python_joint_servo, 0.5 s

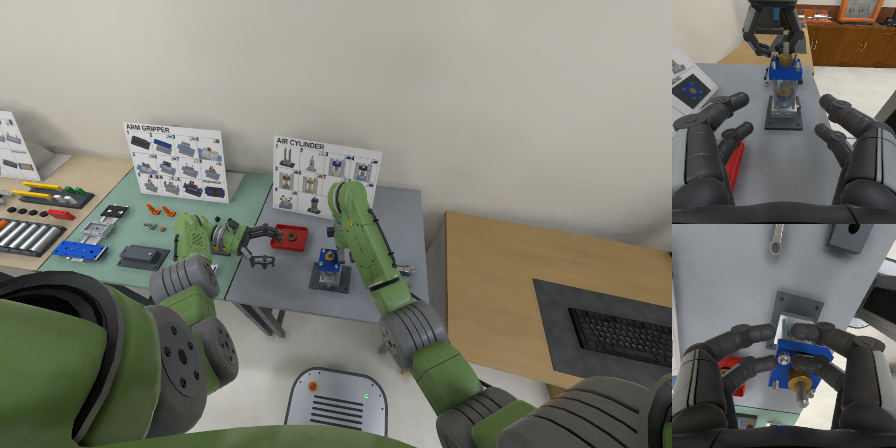R joints -30 2 53 52 128 137 -37, 488 39 150, 0 0 -100, -97 -26 0, 13, tips 18 -15 130, 18 14 130, -18 15 130, -18 -15 130. L joints 39 16 45 8 135 -165 42, 461 258 160, 0 -97 -26, -100 0 0, 72, tips 18 44 147, 18 -44 147, -18 -43 147, -18 44 146. Torso joints 811. Base. Camera 106 13 828, 58 8 -81, 14 -99 0
right.servo_j([-0.528, 0.042, 0.929, 0.909, 2.229, 2.397, -0.641])
right.gripper.move(0.013)
right.move_thumb(0.018, -0.015, 0.130)
right.move_index(0.018, 0.014, 0.130)
right.move_middle(-0.018, 0.015, 0.130)
right.move_ring(-0.018, -0.015, 0.130)
left.servo_j([0.673, 0.281, 0.787, 0.146, 2.348, -2.882, 0.727])
left.gripper.move(0.072)
left.move_thumb(0.018, 0.044, 0.147)
left.move_index(0.018, -0.044, 0.147)
left.move_middle(-0.018, -0.043, 0.147)
left.move_ring(-0.018, 0.044, 0.146)
torso.move(0.811)
base.move(0.000, 0.000, 0.000)

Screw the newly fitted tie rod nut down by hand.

right.servo_j([-0.529, 0.057, 0.970, 0.825, 2.265, 2.345, -1.028])
right.gripper.move(0.015)
right.move_index(0.018, 0.015, 0.131)
right.move_middle(-0.018, 0.015, 0.131)
right.move_ring(-0.018, -0.016, 0.130)
left.servo_j([0.673, 0.282, 0.786, 0.146, 2.348, -2.883, 0.726])
left.move_middle(-0.018, -0.044, 0.147)
left.move_ring(-0.018, 0.044, 0.147)
